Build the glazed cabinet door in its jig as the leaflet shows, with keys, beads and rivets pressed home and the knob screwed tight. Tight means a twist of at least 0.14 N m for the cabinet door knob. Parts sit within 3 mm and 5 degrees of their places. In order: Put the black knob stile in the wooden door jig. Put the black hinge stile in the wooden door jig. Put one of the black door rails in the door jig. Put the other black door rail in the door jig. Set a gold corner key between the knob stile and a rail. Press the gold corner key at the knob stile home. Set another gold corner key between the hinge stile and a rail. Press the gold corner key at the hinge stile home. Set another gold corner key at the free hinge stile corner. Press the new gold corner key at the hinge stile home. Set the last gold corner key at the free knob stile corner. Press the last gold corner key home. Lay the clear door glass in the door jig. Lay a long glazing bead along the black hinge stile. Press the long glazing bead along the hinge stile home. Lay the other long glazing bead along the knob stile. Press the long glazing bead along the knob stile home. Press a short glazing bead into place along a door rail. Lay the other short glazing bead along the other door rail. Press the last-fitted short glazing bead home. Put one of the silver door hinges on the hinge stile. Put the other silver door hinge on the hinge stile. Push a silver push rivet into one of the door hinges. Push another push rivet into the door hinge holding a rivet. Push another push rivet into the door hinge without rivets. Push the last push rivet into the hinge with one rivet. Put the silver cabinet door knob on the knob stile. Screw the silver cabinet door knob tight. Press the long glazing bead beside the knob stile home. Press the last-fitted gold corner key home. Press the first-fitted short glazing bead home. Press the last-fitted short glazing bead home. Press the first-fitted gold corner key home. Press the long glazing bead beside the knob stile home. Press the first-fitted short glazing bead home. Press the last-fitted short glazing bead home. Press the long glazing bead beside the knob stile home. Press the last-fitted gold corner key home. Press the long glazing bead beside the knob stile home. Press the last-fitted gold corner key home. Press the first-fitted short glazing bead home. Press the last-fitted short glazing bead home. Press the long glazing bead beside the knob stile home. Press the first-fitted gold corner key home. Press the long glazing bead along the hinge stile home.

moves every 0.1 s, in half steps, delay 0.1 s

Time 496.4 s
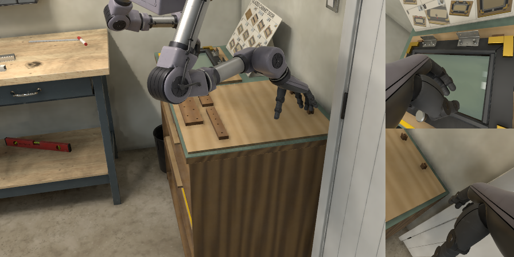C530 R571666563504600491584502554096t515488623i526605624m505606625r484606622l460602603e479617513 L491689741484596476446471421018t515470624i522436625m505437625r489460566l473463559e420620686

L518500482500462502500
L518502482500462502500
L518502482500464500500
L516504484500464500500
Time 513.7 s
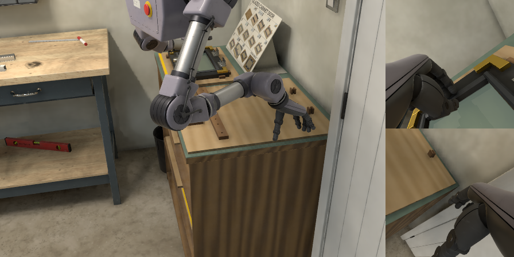C530 R571686563504600491584502554096t515488623i526605624m505606625r484606622l460602603e479636513 L491698795493593536516536408014t515468624i522441624m505439625r489459561l473462555e446644695

L500492500t500499500i500499500r500501503
L500470500t500499500i500501500r500500502
L500448500
L500432500
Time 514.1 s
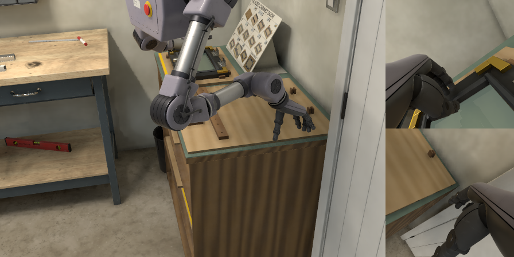C530 R571686563504600491584502554096t515488623i526605624m505606625r484606622l460602603e479636513 L492695795493593536516536408019t515470624i522436625m505436625r489460565l473463559e445644695

L498432500
L500446500
L500466500
L500484500
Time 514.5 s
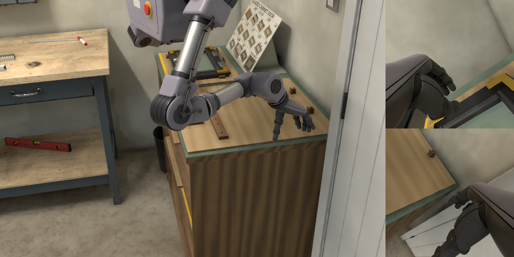C530 R571686563504600491584502554096t515488623i526605624m505606625r484606622l460602603e479636513 L491682795494593536516537408019t515470624i522436625m505436625r489460566l473463559e440641698

hold
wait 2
Li500499500
Lt500506501i501492502m500505496
Lt500520502i502478503m500517482
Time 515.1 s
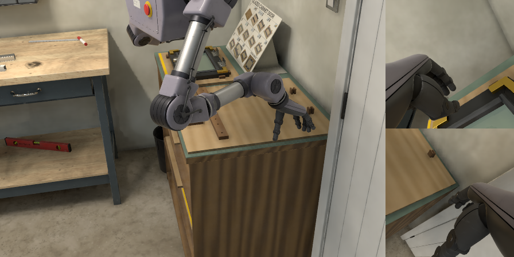C530 R571686563504600491584502554096t515488623i526605624m505606625r484606622l460602603e479636513 L491680795493593536516536408019t515470624i522436625m505436625r489460566l473463559e439641699

Lt500533501i503468501m500519465
Lt500534498i503469497m500510461
Lt500523496m500503471
hold
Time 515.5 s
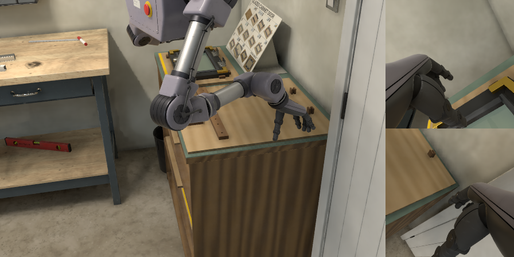C530 R571686563504600491584502554096t515488623i526605624m505606625r484606622l460602603e479636513 L491680795493593536516536408050t515496627i525407628m505456596r489460566l473463559e439641699

Lm500501494
hold
R500498500 L500498500
R500488500e500488500 L500488500e500488500
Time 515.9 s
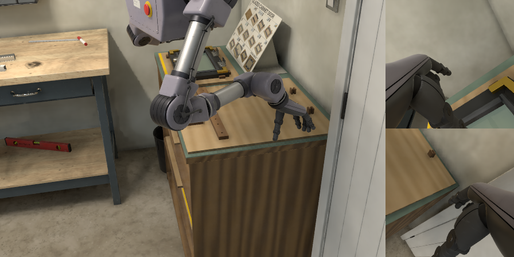C530 R571686563504600491584502554096t515488623i526605624m505606625r484606622l460602603e479636513 L491680795493593536516536408072t515512623i526395625m505457575r489460566l473463559e439641698

R500472500e500472500 L500472500e500472500
R500456500e500458498 L500456500e498458500
R500446500e502454496 L500446500e496452502
R500450500e502456498 L500450500e498454502
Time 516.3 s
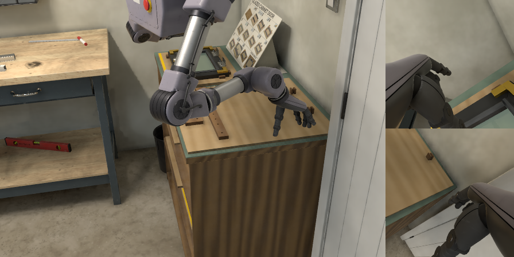C530 R571681563504600491584502554096t515488623i526605624m505606625r484606622l460602603e479631513 L491675795493593536516536408072t515512623i526395625m505457574r489460566l473463559e439636699

R500454500e502456498 L500452500e498456502
R500456500e500458500 L500456500e500458500
R500458500e500458500 L500458500e500458500
R500466500e498458504 L500468500e504460498
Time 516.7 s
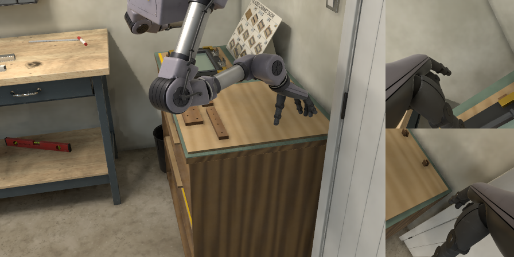C530 R571671563504600491584502554096t515488623i526605624m505606625r484606622l460602603e480622513 L491665795493593536516536408072t515512623i526395625m505457574r489460566l473463559e438627699

R500482500e497468506 L500482500e506470495
hold
hold
hold
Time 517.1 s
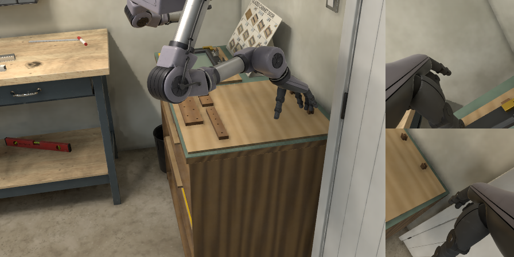C530 R571666563504600491584502554096t515488623i526605624m505606625r484606622l460602603e479616514 L491660795493593536516536408072t515512623i526395625m505457574r489460566l473463559e439621698

hold
L494506487496512498500t500494501i500501500
L491514473494526499500t500490502i499504501
L486520461490534499500t500488501i499507501
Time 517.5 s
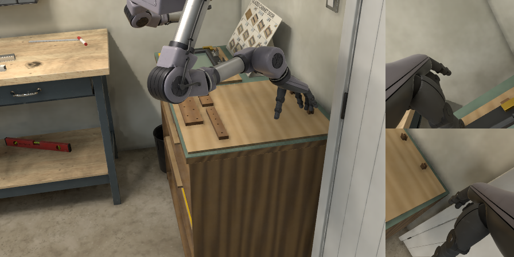C530 R571666563504600491584502554096t515488623i526605624m505606625r484606622l460602603e479616513 L491661795495593535514535408070t515511623i526396625m505457574r489460566l473463559e437620698

L485522459490536499500t500489499i499509500
L487522461490538499500t500489494i499510500
L485524459488538501500t500490489i499510496
L487524459488538501500t500490486i499510492
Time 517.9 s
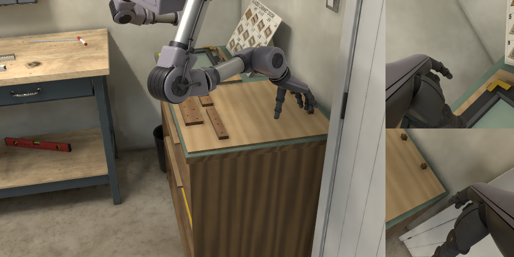C530 R571666563504600491584502554096t515488623i526605624m505606625r484606622l460602603e479616513 L489665787503596529491530405048t515495623i525407626m505457574r489460566l473463559e422615697

L487524459488538501500t500490490i499509488
L487526459488538501500t500490495i499509488
L487528459490538503500t500490498i499509492
L487530459491538505500i499509497
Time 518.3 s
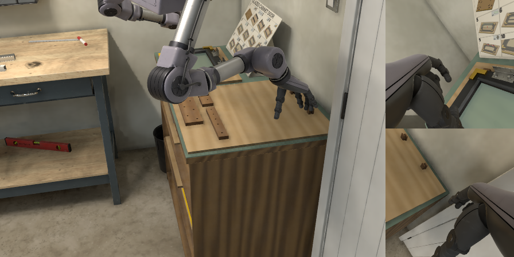C530 R571666563504600491584502554096t515488623i526605624m505606625r484606622l460602603e479616513 L486670778508598520465522409028t515481609i524421613m505457574r489460566l473463559e411607698

L487532461491538505500i499510500
L487534461491538505500t500499500i499505500
L487534461491536505500i499505500
L489536459491536507500
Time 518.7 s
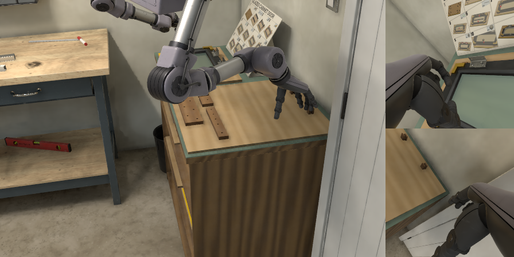C530 R571666563504600491584502554096t515488623i526605624m505606625r484606622l460602603e479616513 L484677769508599512441515420015t515475608i523433610m505457574r489460566l473463559e405603698

L489536461491536507500t501499500
L489538459491538509500t500497500
L489540461493538509500t500499500i500503499m500500499
L490542463495536509500i500500499m500499500
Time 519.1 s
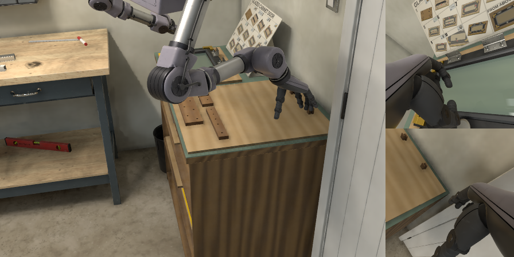C530 R571666563504600491584502554096t515488623i526605624m505606625r484606622l460602603e479616513 L482685761505600504422507438013t516474608i522435610m505457574r489460566l473463559e404602697

L490542465495532507500i500500499m500500501
L493536477496522504500t500499500i500499500m500500501
L499530488498510502500
L500518496498504502500
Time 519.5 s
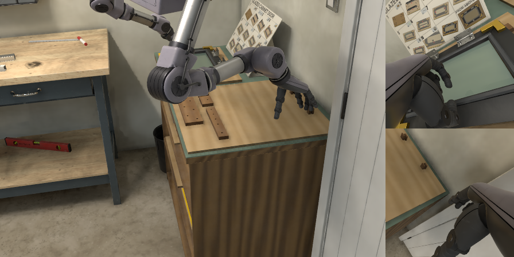C530 R571666563504600491584502554096t515488623i526605624m505606625r484606622l460602603e479616514 L480693754501600501410502456012t515473608i522436609m505456575r489460566l473463559e405604696

Lt500499500
hold
hold
L498514498
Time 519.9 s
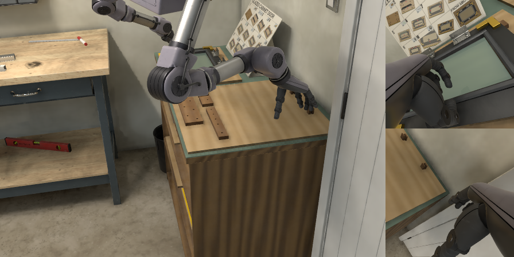C530 R571666563504600491584502554096t515488623i526605624m505606625r484606622l460602603e479616513 L480696753501600500409501458011t515472608i522436609m505456575r489460566l473463559e407606696

L496526496500498502500
L496530496
L498522498
L498514502
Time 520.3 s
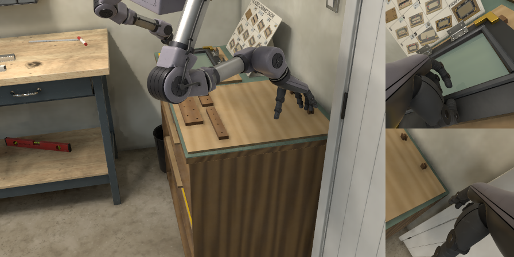C530 R571666563504600491584502554096t515488623i526605624m505606625r484606622l460602603e479616513 L479700753500600500410500457011t515472608i522436609m505456575r489460566l473463559e409609694

hold
L500500500
Lt500499501i500501501
Lt500496501i500504501
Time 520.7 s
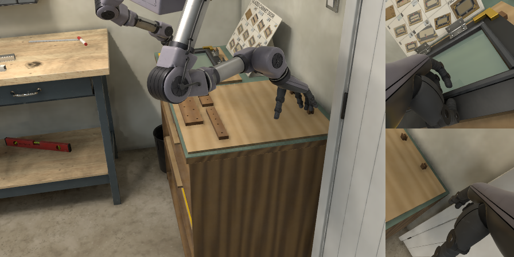C530 R571666563504600491584502554096t515488623i526605624m505606625r484606622l460602603e479616513 L479701753500600500410500457011t516471608i522436609m505456575r489460566l473463559e410610693

Lt500496500i500505500
Lt500496500i500505500
Li500505500
Lt500498500i500505500
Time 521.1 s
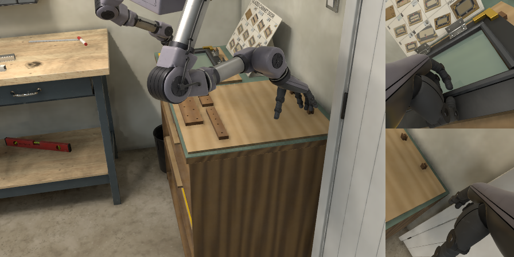C530 R571666563504600491584502554096t515488623i526605624m505606625r484606622l460602603e479616513 L479701753500600500410500457004t516467608i522441610m505456575r489460566l473463559e410610693

Lt500498500i500501499
Lt500497500i500500499
Lt500496500
Lt500496500
